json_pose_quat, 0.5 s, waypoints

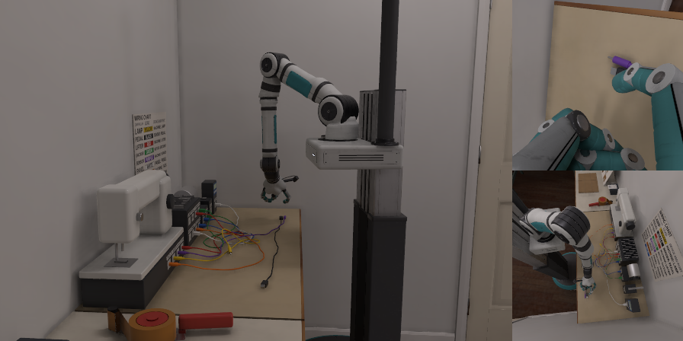R 258 -394 107, -17 -65 -74, 72 44 -54, 40, tips 0 26 111, 34 -11 145, -16 -17 76, -21 28 144, -30 -10 148. Base. Camera 384 1657 561, -1 -99 -15, -100 1 0
{"arm": {"position": [0.258, -0.394, 0.107], "rotation": [0.067, 0.399, 0.845, -0.351], "gripper": 0.040, "thumb": [0.000, 0.026, 0.111], "index": [0.034, -0.011, 0.145], "middle": [-0.016, -0.017, 0.076], "ring": [-0.021, 0.028, 0.144], "little": [-0.030, -0.010, 0.148]}, "base": [0.000, 0.000, 0.000]}

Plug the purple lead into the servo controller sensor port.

{"arm": {"position": [0.233, -0.417, 0.053], "rotation": [0.067, 0.398, 0.845, -0.352], "gripper": 0.042, "thumb": [0.000, 0.028, 0.107], "index": [0.036, -0.011, 0.145], "middle": [-0.015, -0.017, 0.079], "little": [-0.029, -0.009, 0.147]}}
